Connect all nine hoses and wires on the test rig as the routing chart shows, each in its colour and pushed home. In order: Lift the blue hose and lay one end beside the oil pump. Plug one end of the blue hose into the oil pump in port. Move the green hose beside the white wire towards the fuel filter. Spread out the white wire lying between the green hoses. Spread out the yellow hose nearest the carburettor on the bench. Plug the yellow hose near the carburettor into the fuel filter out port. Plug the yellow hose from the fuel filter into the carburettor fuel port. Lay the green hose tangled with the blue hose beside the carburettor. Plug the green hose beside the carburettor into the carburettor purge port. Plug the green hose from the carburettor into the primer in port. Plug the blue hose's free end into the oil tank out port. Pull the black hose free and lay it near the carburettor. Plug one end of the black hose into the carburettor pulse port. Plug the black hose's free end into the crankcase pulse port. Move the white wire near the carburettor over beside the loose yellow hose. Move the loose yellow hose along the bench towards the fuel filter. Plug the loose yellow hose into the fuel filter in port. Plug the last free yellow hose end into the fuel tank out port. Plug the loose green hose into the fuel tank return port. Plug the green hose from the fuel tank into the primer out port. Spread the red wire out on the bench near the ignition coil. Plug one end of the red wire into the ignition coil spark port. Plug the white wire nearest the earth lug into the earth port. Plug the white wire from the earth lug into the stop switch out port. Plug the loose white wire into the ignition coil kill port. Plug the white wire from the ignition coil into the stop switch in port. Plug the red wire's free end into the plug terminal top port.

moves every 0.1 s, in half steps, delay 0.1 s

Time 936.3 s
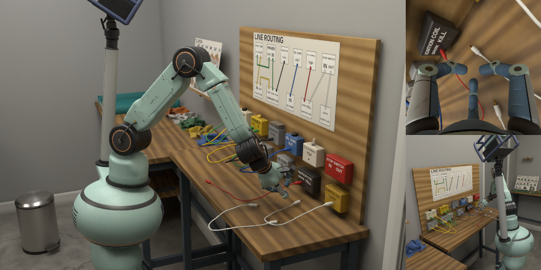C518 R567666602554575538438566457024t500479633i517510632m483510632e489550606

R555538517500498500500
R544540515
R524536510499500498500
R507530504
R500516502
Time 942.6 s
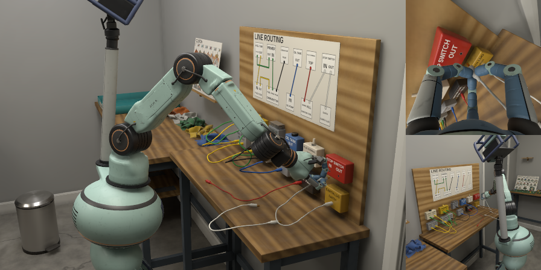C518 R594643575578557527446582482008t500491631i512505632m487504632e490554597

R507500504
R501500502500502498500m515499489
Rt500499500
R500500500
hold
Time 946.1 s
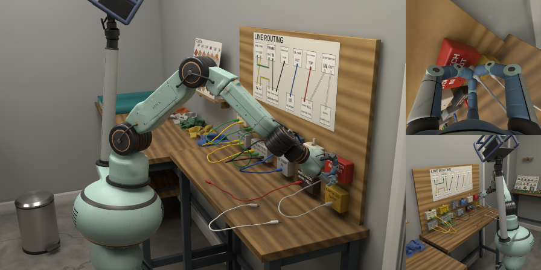C518 R603642577576559526444581481007t500491629i512504632m488505632e494557599

R502498500t500501500
hold
R503500503
hold
R506500501
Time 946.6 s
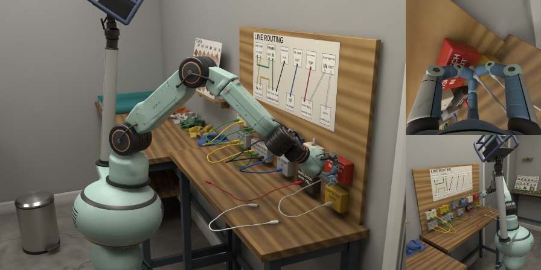C518 R603642577576559526444581481007t500491629i512505632m488505632e494557599

R506500501
R507500504m513495491
hold
R507500504i486497491
hold
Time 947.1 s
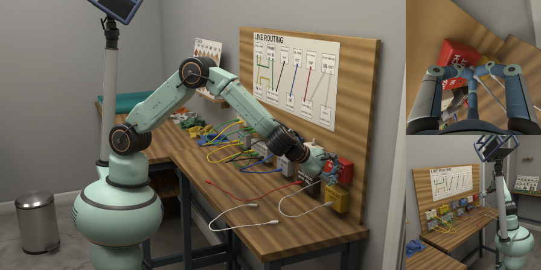C518 R603642577576559526444581481007t500492629i512505632m488505632e494557599

hold
Rt500500501
R508500502500498498500t500502500i484496488m516494488
R507500504503498495500t500508495i477492479m522490479
R507500504505500489500t500510493i475490476m525488476
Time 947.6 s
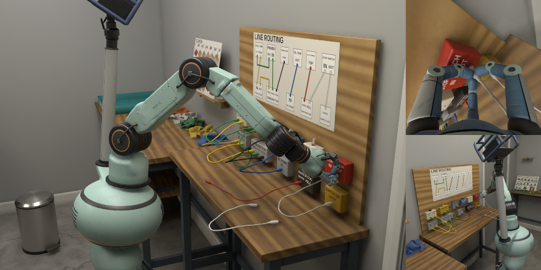C518 R603642577577558527445581481007t500492629i512506632m487506632e494557599

R505500503506500485500i475489475m525488475
R506500501504500484500t500509494m526488475
R506500501504500483500t500508495
R506498501506500483500
R506498501505500487500
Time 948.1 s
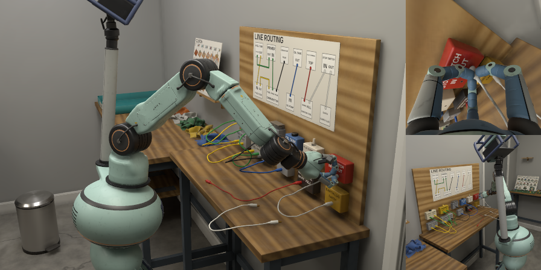C518 R604642578584547529456589484006t500493628i511507632m487505632e495559597

R506496501502500490500
R507498504501500494500
Rm527490475
R509500504t500507496
R510500502
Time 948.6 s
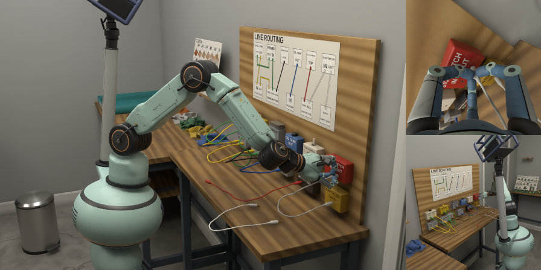C518 R604642578586542530461591486007t500493628i511507632m487505632e495560596

R512498501500500498500i475487474m527491474
hold
R510496502
R509494504
hold
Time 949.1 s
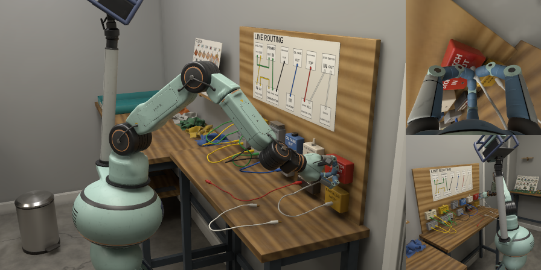C518 R605642578586541530461591486007t500493628i511507632m487505632e496560596

R509496506t500506497m528491474
R509498504i476487474
R512500503m528492474
hold
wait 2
R502498500t500506498
